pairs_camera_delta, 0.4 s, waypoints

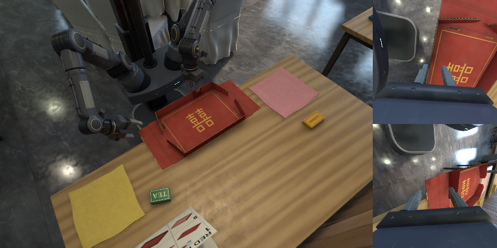R -236 27 1048, 59 9 80, 58 -74 -34, 70. L 40 -182 1118, 14 61 78, 62 56 -55, 36. Base. Camera 1706, -8 -55 -83

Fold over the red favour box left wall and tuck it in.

R: position x=+7 y=+0 z=+9 rotation rx=+0.1 ry=+0.3 rz=+0.4 | L: position x=+14 y=+24 z=-20 rotation rx=+0.3 ry=-10.5 rz=-12.9 grip=+7 | base forward=+0 left=+0 turn_left=+0.0
